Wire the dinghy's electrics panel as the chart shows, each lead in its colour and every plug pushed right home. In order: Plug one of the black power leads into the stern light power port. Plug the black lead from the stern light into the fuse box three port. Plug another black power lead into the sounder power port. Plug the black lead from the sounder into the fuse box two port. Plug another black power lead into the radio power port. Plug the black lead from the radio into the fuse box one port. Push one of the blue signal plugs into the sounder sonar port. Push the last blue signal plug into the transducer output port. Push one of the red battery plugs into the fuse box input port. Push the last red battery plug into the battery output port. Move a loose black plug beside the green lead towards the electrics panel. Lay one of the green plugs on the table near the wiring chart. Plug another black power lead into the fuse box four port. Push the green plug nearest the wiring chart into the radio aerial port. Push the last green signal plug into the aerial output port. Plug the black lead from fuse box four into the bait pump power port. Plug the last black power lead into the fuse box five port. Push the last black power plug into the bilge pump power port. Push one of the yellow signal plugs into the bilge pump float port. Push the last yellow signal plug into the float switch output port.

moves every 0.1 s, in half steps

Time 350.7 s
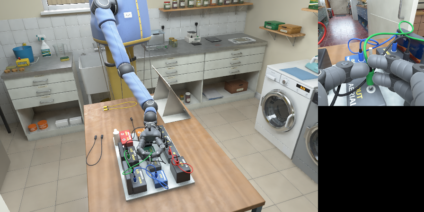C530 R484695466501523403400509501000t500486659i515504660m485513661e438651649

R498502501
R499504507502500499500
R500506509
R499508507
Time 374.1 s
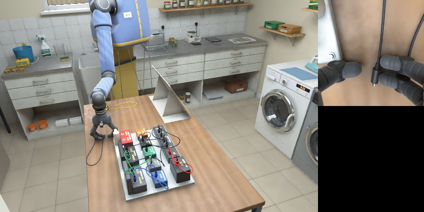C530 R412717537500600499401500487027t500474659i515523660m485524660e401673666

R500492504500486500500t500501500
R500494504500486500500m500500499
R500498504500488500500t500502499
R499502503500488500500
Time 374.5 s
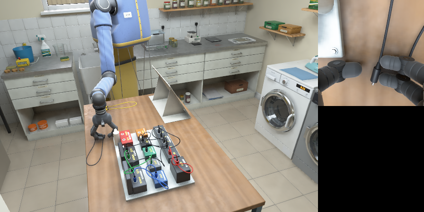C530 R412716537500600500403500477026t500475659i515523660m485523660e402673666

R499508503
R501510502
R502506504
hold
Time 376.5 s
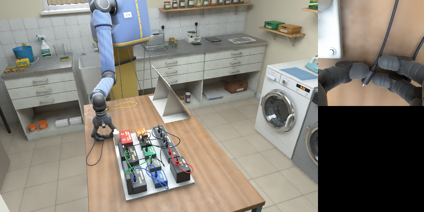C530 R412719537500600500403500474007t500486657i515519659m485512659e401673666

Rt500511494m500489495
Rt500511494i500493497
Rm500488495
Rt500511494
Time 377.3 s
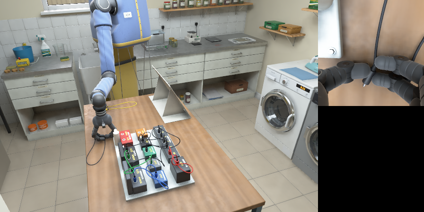C530 R412718537500600500403500474003t500487657i515515657m485512660e401673666

hold
Ri500494498m500487494
hold
hold
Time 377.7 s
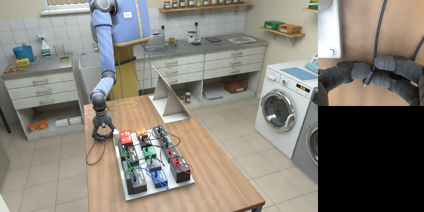C530 R412718537500600500403500474003t500487658i515514658m485512660e401673666

hold
hold
hold
hold
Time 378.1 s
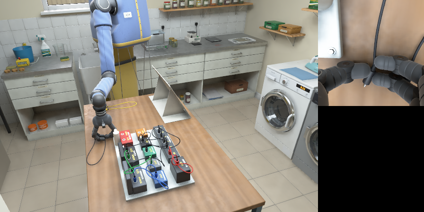C530 R412718537500600500403500474003t500487658i515514658m485512660e401673666

hold
hold
R499490503
R499482503
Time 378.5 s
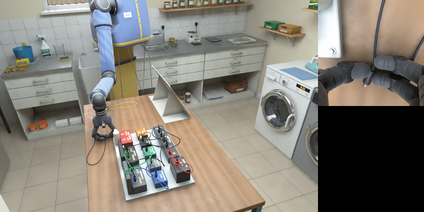C530 R412718537500600500403500474003t500487658i515514658m485512660e401673666

R500474504
R499472507
R499472507
R499474507
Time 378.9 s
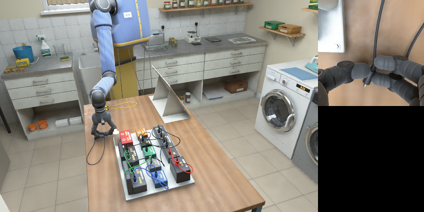C530 R412713538500600499403500474003t500488658i515514658m485512660e402673666

R500484504
hold
hold
hold
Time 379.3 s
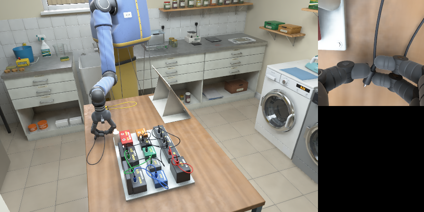C530 R412711538500600500403500474003t500488658i515514658m485512660e403673666

R509496518500488500500e515500504
R517498534500476500500
R525500546500466500500
R527504551500462500500
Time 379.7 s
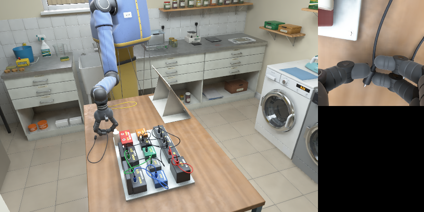C530 R415712544500600500409500459003t500487658i515514658m485512660e407675671

R522510545500468500500
R515518531500476500500
R506524517502488499500
R504524507
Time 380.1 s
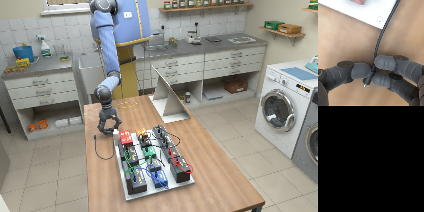C530 R419716551500600500418500443003t500488658i515514659m485512660e409678677

R501514502
hold
hold
Rt500512493i500493496m500486494
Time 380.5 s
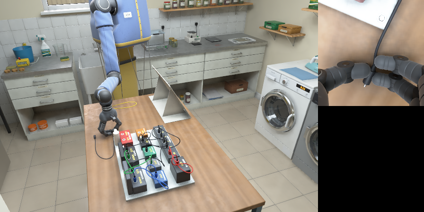C530 R419718551500600500418500443003t500488658i515514659m485512660e409678677

Rt500507495i500497497m500492496
Rt500496499i500504500m500503499
Rt500489502i500508501m500510500
Rt500487502i500509501m500512500
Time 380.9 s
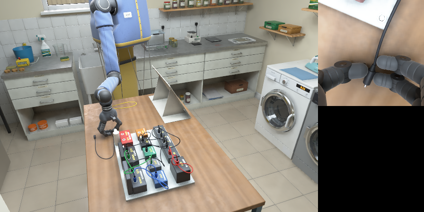C530 R419718551500600500418500443014t500481658i515519659m485517660e409678677

Rt500489501i500507501
Rt500495500i500503501m500505500
Rt500497500m500501500
Rt500501500
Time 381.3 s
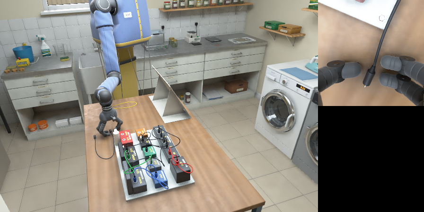C530 R419718551500600500418500443028t500473659i515524660m485524660e409678677

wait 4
Ri500499500
hold
hold
R500496504500504500500
R499494503500510500500
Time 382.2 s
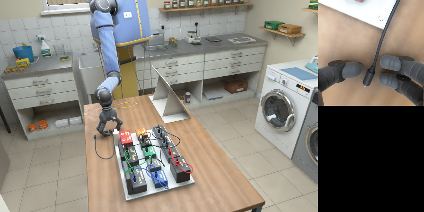C530 R419718551500600500417500444026t500475659i515523660m485524660e409678677

R499492503500512500500
R499492503498512501500i500501500
R499496503498512501500
R499496503500512500500
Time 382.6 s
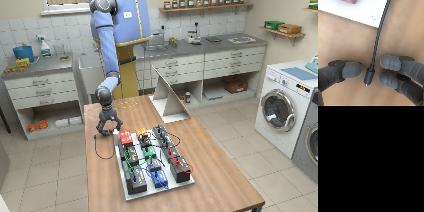C530 R419717551500600499412500452026t500475659i515523660m485524660e407678678

R501498502500512500500
R501498502500512500500
R499498503500512500500
R497496504500512500500
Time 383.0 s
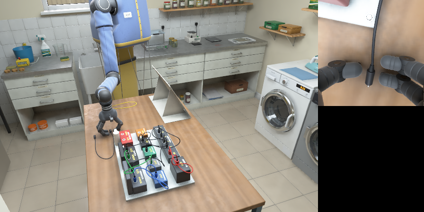C530 R419718551500600500408500461026t500475659i515524660m485524660e407678678

R499498503500512500500
R498498501500512500500
R498500501500512500500
R499502503498510501500
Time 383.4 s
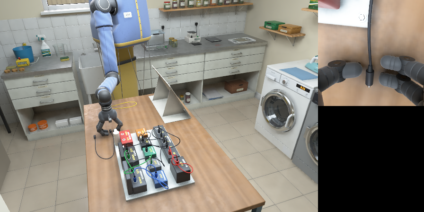C530 R418718550500600500405500469026t500475659i515524660m485524660e406678677

R499500503498506501500
R499500503
hold
hold
Rt500505500i500495500m500495500
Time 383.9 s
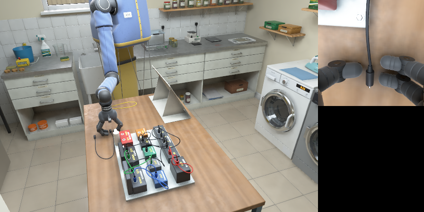C530 R418718551500600500404500472026t500475658i515523660m485523660e405679678

hold
hold
Rt500503501i500496501m500496501
Ri500496501m500496501
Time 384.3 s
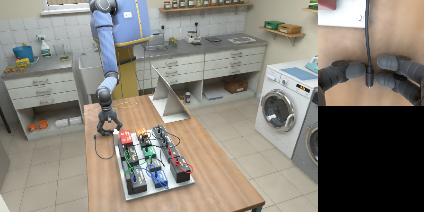C530 R418718550500600500404500472015t500480658i515518660m485518660e405679678

Rt500502501i500496501m500496501
Rt500503500i500495500m500495500
Rt500504500i500495500m500495500
Rt500499500i500495500m500499500
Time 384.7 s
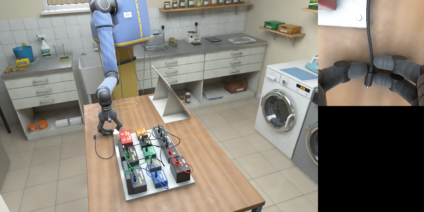C530 R418718550500600500404500472008t500483659i515513660m485514660e405679678

Ri500495500m500501500
Ri500495500
Ri500495500
R502500504i500495500
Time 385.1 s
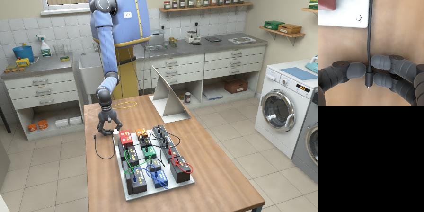C530 R418718550500600499404499472008t500481658i515508660m485515660e405679678

Ri500495500
Ri500495500
Rt500506498i500497498m500496498
Rt500511495i500494496m500492496
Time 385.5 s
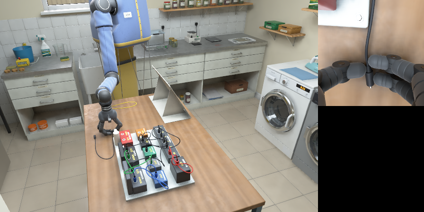C530 R418718550500600499404500472005t500482658i515505660m485515660e405679678

Rt500516492i500491493m500488494
hold
hold
Ri500491495
Rm500488495
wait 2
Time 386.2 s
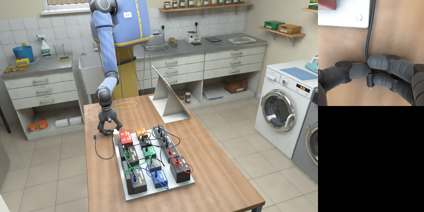C530 R418718551499600500404499472002t500485657i515504659m485514659e405679678

hold
hold
hold
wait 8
R502482504
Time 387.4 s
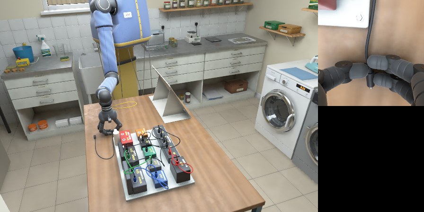C530 R418718551499600500404499472001t500485657i515504659m485514659e405679678

R502462504496500500500
R504446500482496504500t500510495i500493497m500490496
R506436499470492510500t500509496i500494497e459514520
R510428497462490514500t500510495e426516523
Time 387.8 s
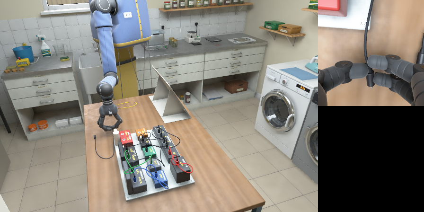C530 R419708550495599487405492470002t500485658i515504659m485514660e401681681

R513426494456490515500t500511494i500492496m500488495e391510518
R515428490454488511500t500513493i500491495m500487494e368500509
R518430487454486507500t500513492i500490494m500487493e360488495
R525436479450482498500t500514492m500487493e357478494
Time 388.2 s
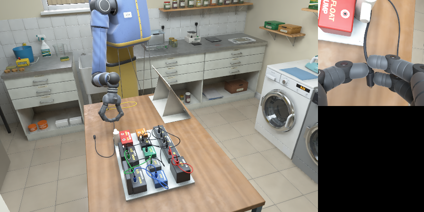C530 R422692547488588454410471469001t500485658i515503659m485514661e372680683

R534440470448476485500e358470501
R537444462447474477500
R538446459446474471500
R540450458446472471500e393456504
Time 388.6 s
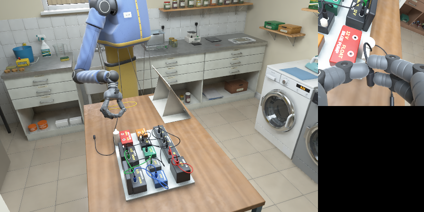C530 R430680537508565424411470465001t500485658i515503659m485514661e339670680

R541452457446472471500e428470508
R537456453456466470500e452476501
R532464451474456470500m500487494e462472485
R521474456495450471500e459456458
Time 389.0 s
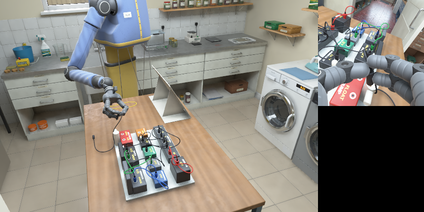C530 R440671527540536415416476451000t500486658i515503659m485513660e328664678

R512488465510448475500e461440434
R507492468517446476500i500490494
R505494469516446474500
R506494471512448470500
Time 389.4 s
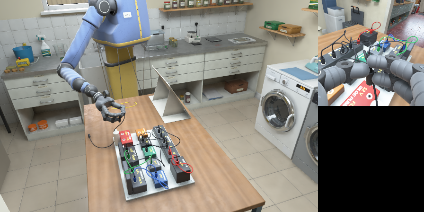C530 R443670519574531441439496421000t500486658i515503659m485513660e323652664

R506496472509452469500
R506514475505462473500
R506538479502476481500
R504550489502488490500t500513493i500491495m500488494
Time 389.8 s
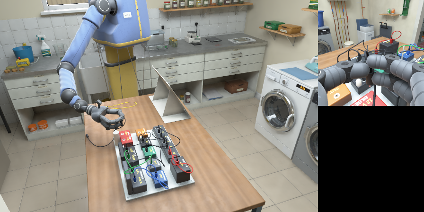C530 R445674514592517465463509408000t500486658i515503659m485512660e331646650

R502548495t500511494i500492496m500489495
R502544499t500508496i500494497m500492496
R501540502500500500500t500507497i500495498m500493497
R499536503t500507496
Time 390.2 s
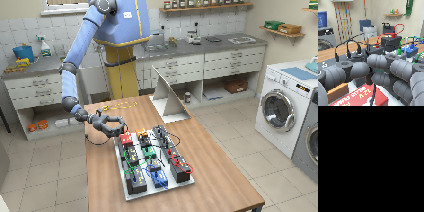C530 R446685513593515467465511407000t500486659i515503660m485512661e335647648

R501530502
R500516500
hold
hold
